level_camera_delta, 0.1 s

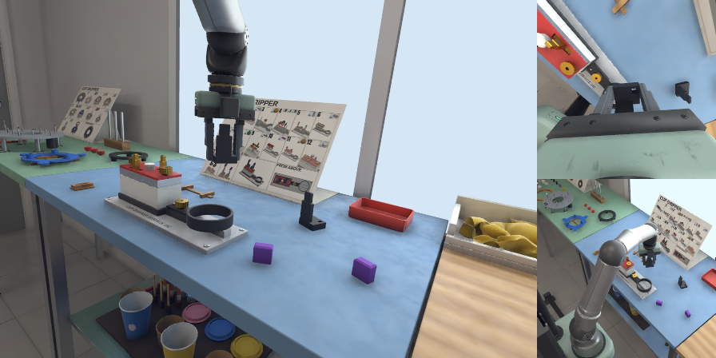R -85 105 586, 1 100 0, 92 0 39, 44. Base. Camera 246, 2 25 97, 100 -8 0

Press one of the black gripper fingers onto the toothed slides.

R449492508500477501490 B500500500
